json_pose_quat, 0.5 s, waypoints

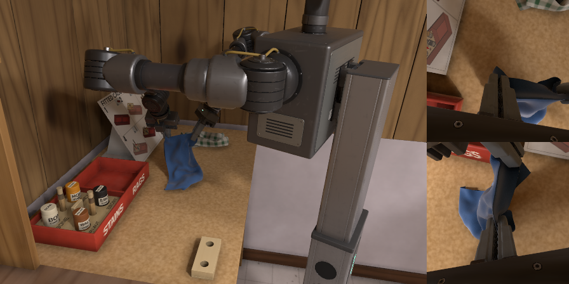R 455 -41 155, 33 40 -86, 77 -63 0, 3. L 543 5 155, 19 -47 -86, -92 -38 0, 3. Base. Camera -226 920 683, 48 -77 -42, -84 -54 3
{"right": {"position": [0.455, -0.041, 0.155], "rotation": [0.114, -0.871, -0.412, -0.242], "gripper": 0.003}, "left": {"position": [0.543, 0.005, 0.155], "rotation": [0.148, 0.802, -0.536, 0.218], "gripper": 0.003}, "base": [0.000, 0.000, 0.000]}

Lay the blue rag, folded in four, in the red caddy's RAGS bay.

{"right": {"position": [0.485, -0.113, 0.067], "rotation": [0.099, -0.890, -0.380, -0.234], "gripper": 0.000}, "left": {"position": [0.574, -0.067, 0.066], "rotation": [0.129, 0.809, -0.539, 0.192], "gripper": 0.006}}
